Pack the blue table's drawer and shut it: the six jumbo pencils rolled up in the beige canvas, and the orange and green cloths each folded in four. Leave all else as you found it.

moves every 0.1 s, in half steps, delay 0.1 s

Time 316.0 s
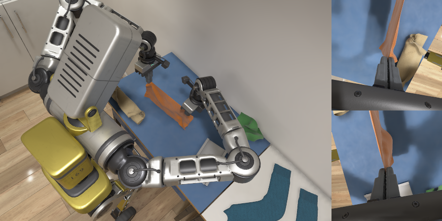C558 R546701374491599508568500574002e570644300 L504701413509599492433500426001e432627437

R482528481 L482528481e497500500
R492536491 L493536493e504506502
R507534507499500501500 L507534507499502501500e513514505
R519526521499500501500 L519526521497502503500
R526518528496500504500 L526518528496500504500
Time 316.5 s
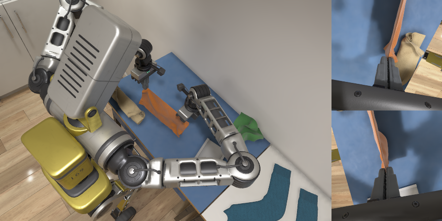C558 R544709372491599508568501574002e571647300 L501709411508599492432500427001e434630438

R528512531494500505500 L528514531496500504500
R528512531496500504500e499504531 L528514531496500504500
R528516531496500504500e497502532 L527516530494500505500
R527520530494500505500 L527518530494500505500
R526522528493500507500 L526522528494500505500
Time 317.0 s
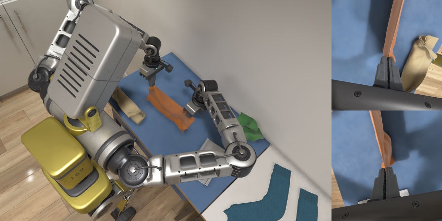C558 R552714380486599503568507573002e571649309 L509714419503599486433492427001e441637439

R524524527493500507500 L524524527493500507500
R523526525494500505500 L523526525493500507500
R522528524494500505500 L523528525494500505500
R522530524494500505500 L522530524494500505500
R522532524494500505500 L522532524494500505500
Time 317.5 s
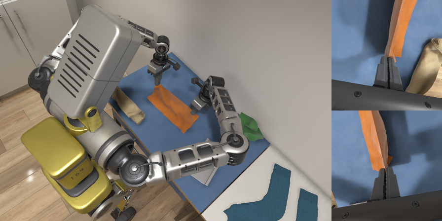C558 R557720387480598497567516573002e569653318 L515720426498598480433484427001e447644438

R520532522496500504500 L520532522496500504500
R520532522496500504500 L519534521496500504500
R519534521496500504500 L519534521496500504500
R519536521497500503500 L520534522497500503500
R519534521499500501500 L519536521497500503500
